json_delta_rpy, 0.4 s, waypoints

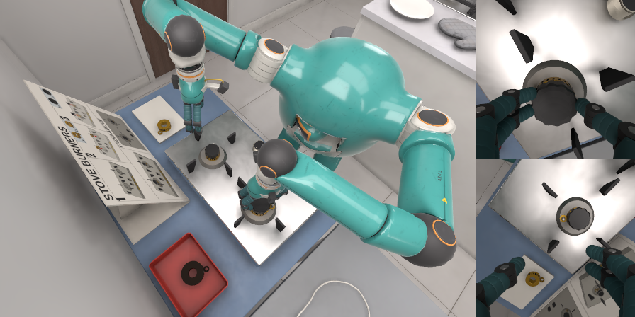R 364 -294 189, 0 0 -100, 88 47 0, 72, tips 0 -45 145, 12 43 146, -12 44 147. L 445 -38 99, -1 0 -100, -71 71 0, 45, tips 0 31 145, 12 -29 146, -12 -32 147. Base. Camera 674 5 721, -43 -23 -88, -54 84 4

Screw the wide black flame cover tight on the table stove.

{"right": {"position": {"x": 0.8, "y": 1.0, "z": -0.2}, "rotation": {"roll": 0.0, "pitch": 0.0, "yaw": 0.5}, "thumb": {"thumb_x": 0.0, "thumb_y": -0.2, "thumb_z": 0.0}, "index": {"index_x": 0.0, "index_y": 0.3, "index_z": 0.0}, "middle": {"middle_x": 0.0, "middle_y": -0.7, "middle_z": 0.0}}, "left": {"position": {"x": 2.7, "y": 2.1, "z": 0.1}, "rotation": {"roll": 0.0, "pitch": 0.0, "yaw": 0.5}, "grip": 0.37, "thumb": {"thumb_x": 0.0, "thumb_y": 2.0, "thumb_z": 0.0}, "index": {"index_x": 0.0, "index_y": -1.7, "index_z": 0.0}, "middle": {"middle_x": 0.0, "middle_y": -1.6, "middle_z": -0.1}}}
